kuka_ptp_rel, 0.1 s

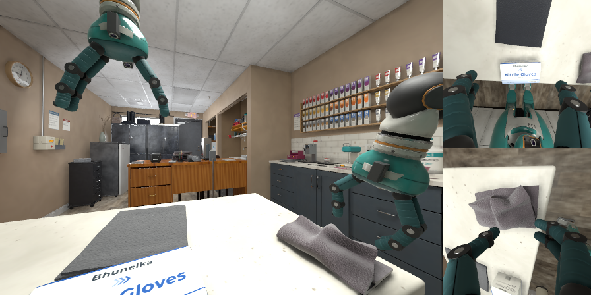R joints 78 109 -81 132 -97 55 39, 375 -382 958, 32 3 -95, -94 -11 -32, 58, tips 0 -38 145, 12 37 146, -12 37 146. L joints 118 39 -72 67 -72 106 -33, 504 53 1184, 0 0 -100, 0 -100 0, 126, tips 0 75 145, 12 -74 147, -12 -74 147. Torso joints 479. Head -20 0. Camera 193 -30 1106, 94 -33 0, -33 -94 0

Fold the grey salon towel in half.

R: PTP_REL {A1 5.24, A2 -4.19, A3 -4.14, A4 -5.89, A5 3.71, A6 4.05, A7 -2.60}
R: GRIP(60.8)
L: PTP_REL {A1 0.25, A2 0.11, A3 0.08, A4 0.10, A5 0.02, A6 0.10, A7 0.10}
SET_torso({t1 -0.8})
